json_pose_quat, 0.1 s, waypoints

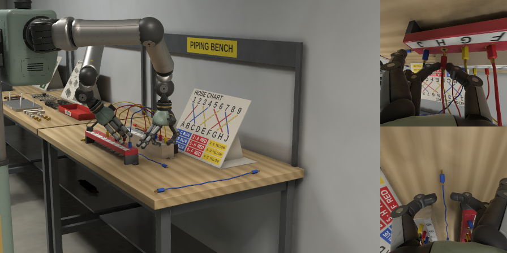R 508 -261 90, -3 0 -100, -100 1 3, 24, tips 0 -22 129, 23 102 129, 0 20 131, -23 101 131. L 422 -67 107, 62 -23 -75, 31 95 -4, 6, tips 0 12 144, 23 -78 145, 0 -12 146, -23 -77 145. Base. Camera -489 -2064 608, 52 83 -21, 85 -53 0
{"right": {"position": [0.508, -0.261, 0.090], "rotation": [0.009, 0.704, -0.710, -0.010], "gripper": 0.024, "thumb": [0.000, -0.022, 0.129], "index": [0.023, 0.102, 0.129], "middle": [0.000, 0.020, 0.131], "ring": [-0.023, 0.101, 0.131]}, "left": {"position": [0.422, -0.067, 0.107], "rotation": [0.345, 0.142, 0.925, -0.072], "gripper": 0.006, "thumb": [0.000, 0.012, 0.144], "index": [0.023, -0.078, 0.145], "middle": [0.000, -0.012, 0.146], "ring": [-0.023, -0.077, 0.145]}, "base": [0.000, 0.000, 0.000]}

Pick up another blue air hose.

{"right": {"position": [0.508, -0.263, 0.055], "rotation": [0.008, 0.702, -0.712, -0.009], "thumb": [0.000, -0.021, 0.129], "index": [0.023, 0.103, 0.129], "middle": [0.000, 0.021, 0.131], "ring": [-0.023, 0.103, 0.128]}, "left": {"position": [0.425, -0.068, 0.104], "gripper": 0.000, "thumb": [0.000, -0.012, 0.130], "middle": [0.000, 0.025, 0.122], "ring": [-0.023, -0.078, 0.145]}}
